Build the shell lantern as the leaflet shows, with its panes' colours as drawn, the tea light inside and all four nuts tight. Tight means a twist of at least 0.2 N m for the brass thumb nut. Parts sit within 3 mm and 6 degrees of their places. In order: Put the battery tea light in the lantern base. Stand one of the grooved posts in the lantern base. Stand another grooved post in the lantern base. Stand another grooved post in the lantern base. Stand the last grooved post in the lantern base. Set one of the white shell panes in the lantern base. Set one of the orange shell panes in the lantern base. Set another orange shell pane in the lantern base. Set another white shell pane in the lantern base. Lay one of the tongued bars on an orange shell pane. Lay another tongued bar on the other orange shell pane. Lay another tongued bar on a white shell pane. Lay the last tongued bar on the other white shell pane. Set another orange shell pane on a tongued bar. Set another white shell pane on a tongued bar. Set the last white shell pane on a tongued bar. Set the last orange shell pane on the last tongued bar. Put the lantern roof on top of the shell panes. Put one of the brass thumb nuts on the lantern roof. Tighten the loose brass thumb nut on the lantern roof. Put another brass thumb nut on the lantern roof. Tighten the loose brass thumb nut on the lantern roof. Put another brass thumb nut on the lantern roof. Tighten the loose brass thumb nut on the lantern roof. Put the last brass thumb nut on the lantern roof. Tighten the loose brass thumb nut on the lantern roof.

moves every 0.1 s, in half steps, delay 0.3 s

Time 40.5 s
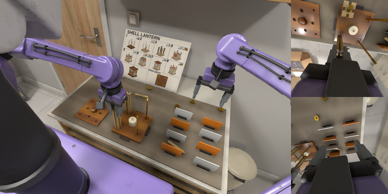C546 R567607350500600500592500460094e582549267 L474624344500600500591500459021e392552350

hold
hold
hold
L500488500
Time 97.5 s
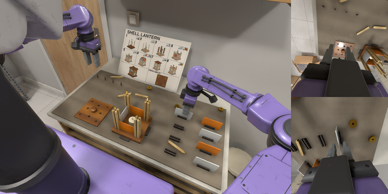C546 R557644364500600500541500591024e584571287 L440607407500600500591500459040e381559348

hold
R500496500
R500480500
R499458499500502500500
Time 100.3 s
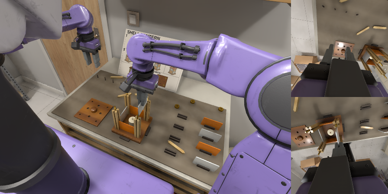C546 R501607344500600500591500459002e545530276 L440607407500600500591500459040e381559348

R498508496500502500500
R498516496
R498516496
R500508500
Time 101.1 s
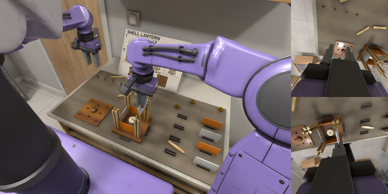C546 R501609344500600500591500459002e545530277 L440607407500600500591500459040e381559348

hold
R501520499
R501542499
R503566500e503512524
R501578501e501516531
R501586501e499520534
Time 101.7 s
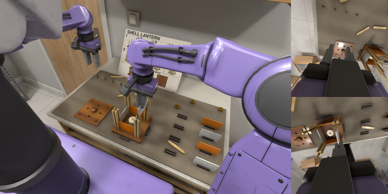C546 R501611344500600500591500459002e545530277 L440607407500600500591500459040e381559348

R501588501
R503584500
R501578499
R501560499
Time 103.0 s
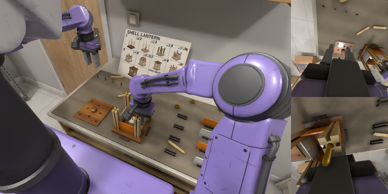C546 R502640344500600500591500459002e542537289 L440607407500600500591500459040e381559348

R501496499
R500480500
R500456500e510488483
R500424500e515480468
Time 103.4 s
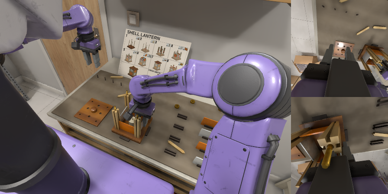C546 R502641344500600500591500459024e542537289 L440607407500600500591500459040e381559348

R501398499500500500508e518476457
R501382499e513474453
R500378500e508476456
R499396507500494500500e504484471
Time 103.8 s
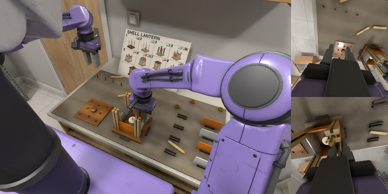C546 R502631344500600500591500459024e544535286 L440607407500600500591500459040e381559348

R498422517500484500500e501496493
R497454536501468499500e502512518
R498478555501454499500
R501494576503436497500
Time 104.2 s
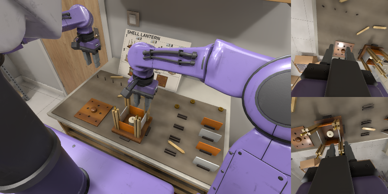C546 R502611345500600501592501461032e546531278 L440607407500600500591500459040e381559348

R504500590504422496500
R503504600505414494500
R505510605505410494500e497568578
R503534600505414494500e494576578
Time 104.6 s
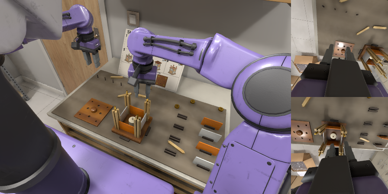C546 R501606356500600502600500492032e546534284 L440607407500600500591500459040e381559348

R503560595505418494500e491582573
R501586585505426494500e486584563
R498600577505432494500e483586557
R498610571505438494500e480590552
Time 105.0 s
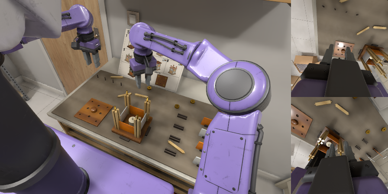C546 R502610374502600505589496546032e545546299 L440607407500600500591500459040e380559348

R499612569505438494500
R500612568507440493500
R500604562505444494500
R499584548505458494500
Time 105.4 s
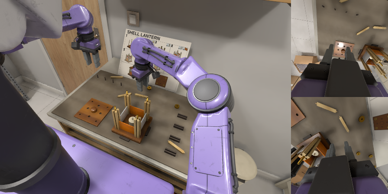C546 R502628389502600507561493579032e542563310 L440607407500600500591500459040e380559348

R497558533504474496500
R498532517503486497500
hold
hold
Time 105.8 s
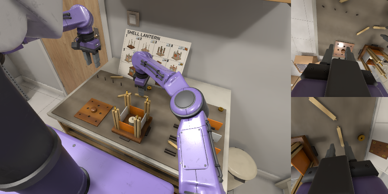C546 R502646399503599510533490594032e535579316 L440607407500600500591500459040e380559348

hold
R500512506503502500500
R500526508
R499534507
R500530506
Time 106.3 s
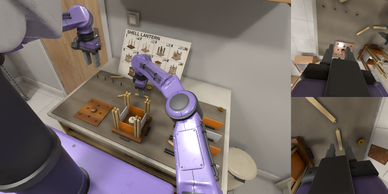C546 R502648400504599511529489595032e532583317 L440607407500600500591500459040e380559348

R500520503
hold
hold
R500498500500500500468
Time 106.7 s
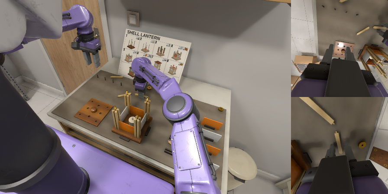C546 R502653402504599512530488595032e530586318 L440607407500600500591500459040e380559348

hold
hold
hold
R500498500
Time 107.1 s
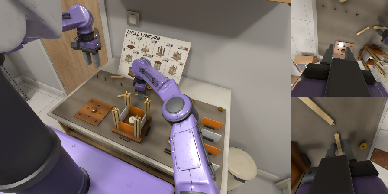C546 R502655402504599512530488595021e530587318 L440607407500600500591500459040e380559348

R500484497
R498464493
R496434478499502501500e531454493
R494412462e545436487
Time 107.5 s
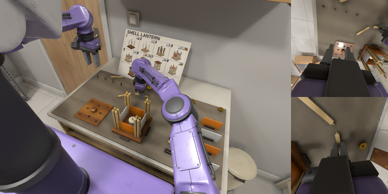C546 R502654402504599512530488595011e530587318 L440607407500600500591500459040e380559348

R492398447494504503500
R493396434493506502500
R491398427492506503500
R491400424492506503500
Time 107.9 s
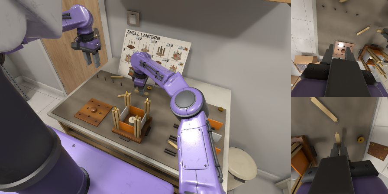C546 R501642398503599512531488594011e535579316 L440607407500600500591500459040e381559348

R494400424492506503500
R495402425490506502500e528440460
R495412431490506502500
R494426435490506502500
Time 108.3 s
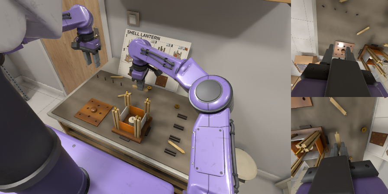C546 R500623385502600508535492593011e543564310 L440607407500600500591500459040e381559348

R491450435492506503500
R490472434493504502500
R493502445493504502500
R497526462
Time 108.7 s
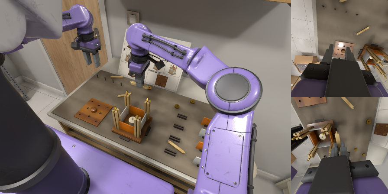C546 R499608372501600503538497592011e547553303 L440607407500600500591500459040e381559348

R499544480
R500548492e515518508
R500542497
R499530499
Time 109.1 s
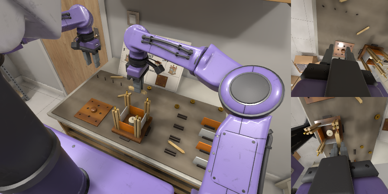C546 R498609363500600500540500592011e551549298 L440607407500600500591500459040e381559348

hold
hold
hold
R501500499
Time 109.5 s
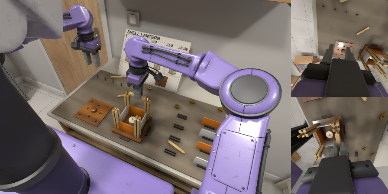C546 R497616362500600500540500592011e553552300 L440607407500600500591500459040e380559348

hold
R500502500
R500510500500502500500
R499518501
R500516500
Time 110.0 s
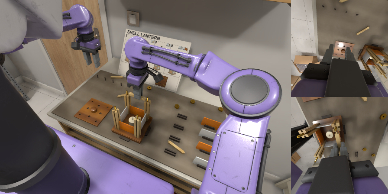C546 R497616362500600500540500592011e553552300 L440607407500600500591500459040e381559348

hold
hold
R500500500
hold
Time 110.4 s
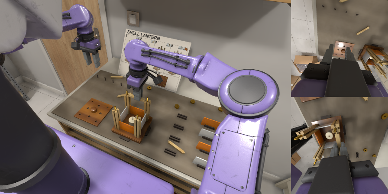C546 R497619362500600500541500591011e553552300 L440607407500600500591500459040e381559348

hold
R500512500
R500528500
R500548500
R500560500
R500562500e508528515
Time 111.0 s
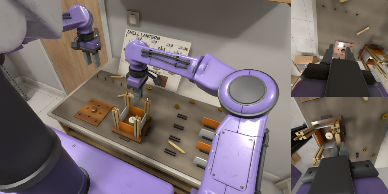C546 R497619362500600500541500591011e553553301 L440607407500600500591500459040e381559348

R500556500
R500538500
R500524500
R501512499
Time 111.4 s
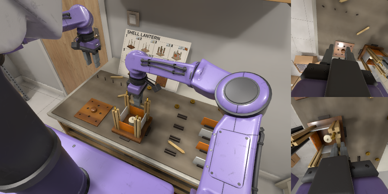C546 R497629362500600499541500591011e553556303 L440607407500600500591500459040e381559348

hold
hold
hold
R500502500500500500521
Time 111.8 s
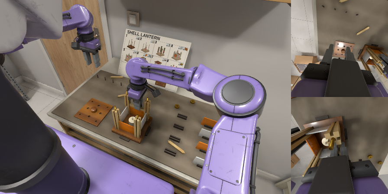C546 R497635363500600500541500591011e554559304 L440607407500600500591500459040e380559348

hold
R500502500
hold
R501490499
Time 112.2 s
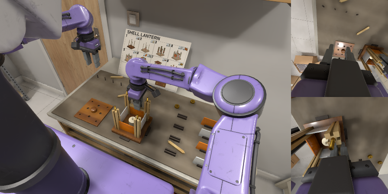C546 R497635362500600500541500591026e554559304 L440607407500600500591500459040e380559348

R501472499
R500444500
R499414499e498470482
R500396497500500500485
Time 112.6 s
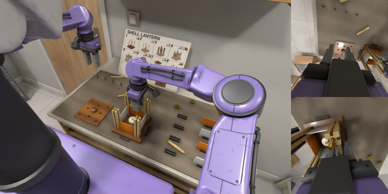C546 R497634362500600500541500591032e554559304 L440607407500600500591500459040e381559348

R501390499
R505406494
R511432491
R520460481499504501500
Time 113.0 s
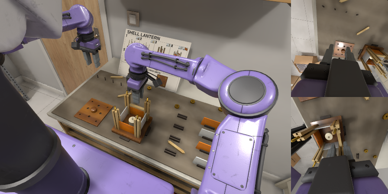C546 R497619362500600500541500591017e553553301 L440607407500600500591500459040e381559348

R535480467499508501500e535488470
R552490455500510500500e553488459
R565496443500512500500e563488449
R561500445499512499500e558490448
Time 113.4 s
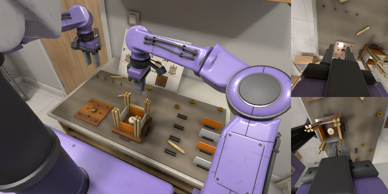C546 R500607360500600500542500591017e553548296 L439607407500600500591500459040e381559348

R546504455
R535518467499506499500
R535536467499506499500
R545558460500510500500
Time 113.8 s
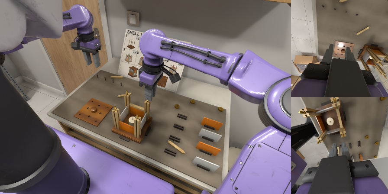C546 R510606350500600500549500587017e564545288 L440607407500600500591500459040e380559348

R554574449500512500500
R561584445499512501500e562534459
R564588442499512501500e562540459
R564590442499512499500e562544456
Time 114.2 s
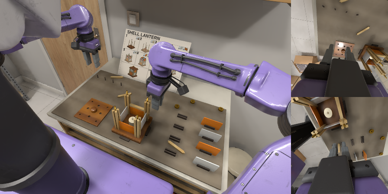C546 R517614344500600500553500585017e571546282 L439607407500600500591500459040e380559348

R565590440499512499500
R564588439499510499500
R562584440500510500500
R550574451500510500500
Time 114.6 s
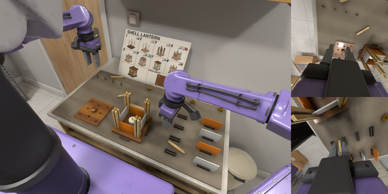C546 R529630333500600500559500580017e582553274 L440607407500600500591500459040e380559348

R535558467
R518538484
hold
R501506499
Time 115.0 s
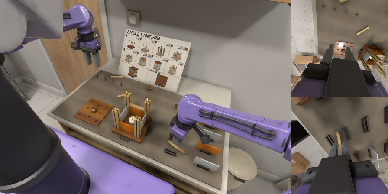C546 R540645323499600500564501576017e591561264 L440607407500600500591500459040e380559348

hold
hold
hold
R499508501500502500500
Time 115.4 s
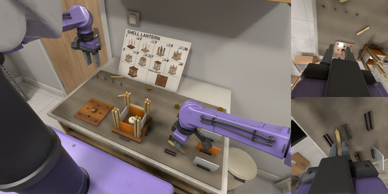C546 R541649322500600500565501576017e593564263 L440607407500600500591500459040e380559348

R499518501e503512508
R497526500
R499528499
R499524499
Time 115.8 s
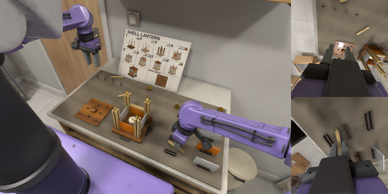C546 R541649322500600500565501576017e593564263 L440607407500600500591500459040e380559348

R499518499
R500510500
hold
R500502500
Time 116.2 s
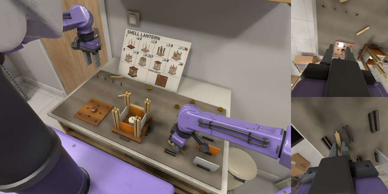C546 R541654322500600499565501576017e593566265 L440607407500600500591500459040e380559348

R499500499500500500483
hold
hold
R500500500
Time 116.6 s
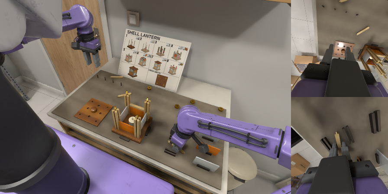C546 R541655322500600500565501576013e593567266 L440607407500600500591500459040e380559348

R500498500
R501484501
R499462501
R490434505500498500500
R476412508500496500500e484464491
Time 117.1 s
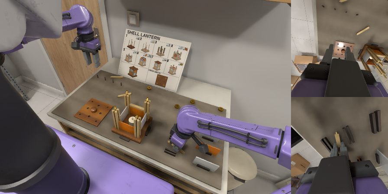C546 R541655322500600499565501576011e593566266 L440607407500600500591500459040e380559348

R458402513500494500500e475456504
R444400517500492500500e465450517
R437400521500490500500e459446525
R434400522500490500500e454446523
